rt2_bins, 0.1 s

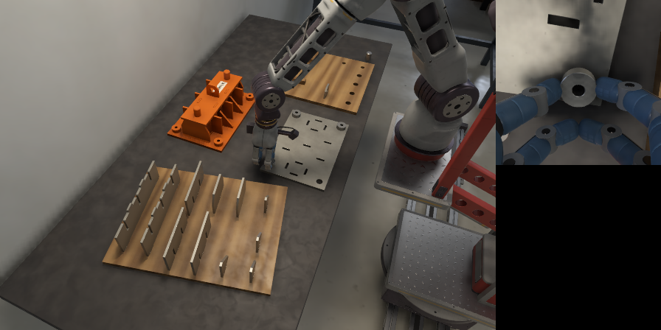R 717 282 33, 0 0 -100, -18 98 0, 23, tips 18 -19 146, 18 20 146, -18 6 142, -18 -7 142. Base. Camera 469 967 840, 27 -60 -75, -92 -40 0

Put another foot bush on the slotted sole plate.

0 128 128 126 128 128 128 238 128 128 128 128 128 128 128 128 128 128 128 128 128 128 128
